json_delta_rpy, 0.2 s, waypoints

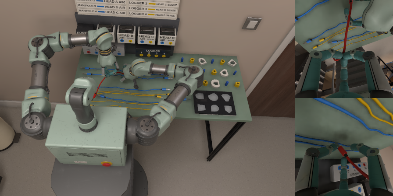R 527 -85 911, 41 37 -83, -1 91 41, 41, tips 0 -29 146, 25 14 147, -25 14 147. L 427 -10 1036, -16 -6 -99, 16 -99 3, 1, tips 0 6 134, 10 -7 133, -7 -3 134. Base. Camera -339 -192 2035, 53 -2 -85, 3 -100 5

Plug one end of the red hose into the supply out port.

{"right": {"position": {"x": -0.8, "y": -0.4, "z": 0.5}, "rotation": {"roll": 0.1, "pitch": 0.0, "yaw": 0.0}, "grip": 0.18, "thumb": {"thumb_x": 0.0, "thumb_y": 6.9, "thumb_z": 0.0}, "index": {"index_x": -7.6, "index_y": -4.2, "index_z": 0.1}, "middle": {"middle_x": 7.6, "middle_y": -4.2, "middle_z": 0.1}}, "left": {"position": {"x": 0.4, "y": -0.5, "z": -0.3}, "rotation": {"roll": -0.4, "pitch": -0.2, "yaw": 0.0}, "grip": 0.00, "thumb": {"thumb_x": 0.0, "thumb_y": -4.8, "thumb_z": -3.6}, "index": {"index_x": -6.3, "index_y": 4.5, "index_z": -3.7}, "middle": {"middle_x": 6.6, "middle_y": 3.6, "middle_z": -5.5}}, "base": {"forward": 0.0, "left": 0.2, "turn_left": 0.0}}
